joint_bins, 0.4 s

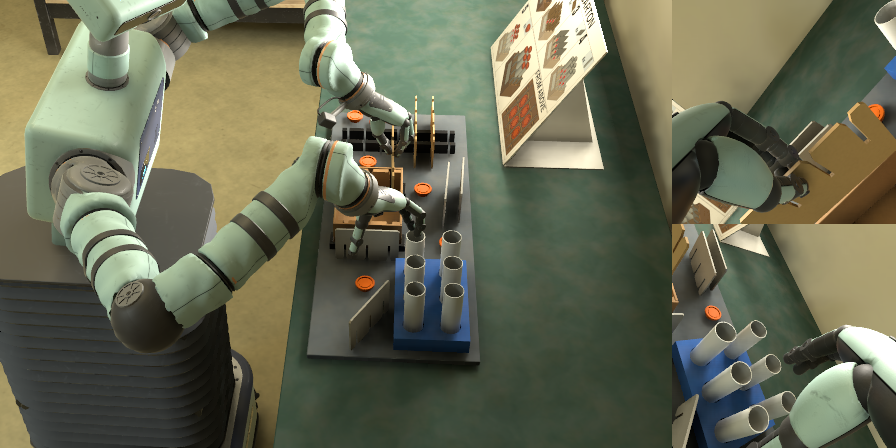R joints 84 85 -44 107 121 -86 41, 533 -259 214, 0 0 -100, 86 51 0, 81, tips 13 -10 103, 18 89 104, 3 90 105. L joints 119 43 -82 104 101 -103 120, 541 9 166, 8 8 -99, -100 0 -8, 0, tips 13 -34 104, 20 -46 105, 6 -45 105. Torso joints 172. Base. Camera 544 -1227 1146, -6 73 -68, 100 7 -2

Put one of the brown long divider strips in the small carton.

128 128 128 128 128 128 128 255 128 128 128 128 128 128 128 128 128 125 123 125 129 122 129 133 0 128 128 128 128 128 128 128 128 128 128 128 128 128
